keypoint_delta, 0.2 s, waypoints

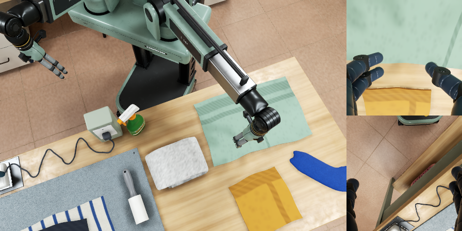R -509 872 516, 0 100 0, 91 0 -41, 126, tips 0 -75 146, 12 74 147, -12 74 147. L 273 1021 262, -1 100 -1, 94 1 35, 59, tips 0 39 145, 12 -37 146, -12 -37 146. Camera 2008, -2 94 34, 100 2 0

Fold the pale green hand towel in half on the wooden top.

L559511532505500501496500498t500501500i500500500m500500500
